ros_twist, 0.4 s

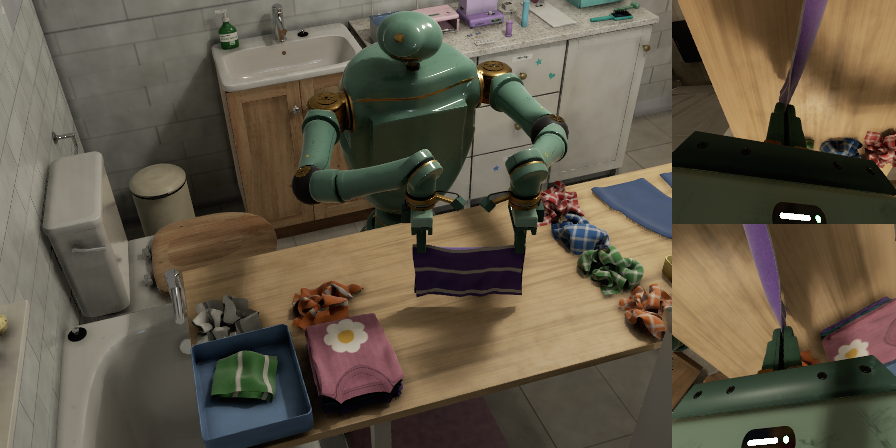R 564 -144 187, 5 -1 -100, 95 -32 5, 3. L 637 69 185, 5 -1 -100, -95 32 -5, 3. Base. Camera 1736 -584 1243, -77 16 -62, 26 96 -7

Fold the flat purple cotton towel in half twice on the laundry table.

right_twist: {linear: {x: 0.027, y: 0.001, z: -0.001}, angular: {x: 0.01, y: -0.02, z: 0.04}}
right_gripper: {position: 0.005}
left_twist: {linear: {x: 0.020, y: 0.001, z: -0.001}, angular: {x: -0.02, y: -0.02, z: 0.01}}
left_gripper: {position: 0.005}
cmd_vel: {linear: {x: 0.000, y: 0.000}, angular: {z: 0.000}}
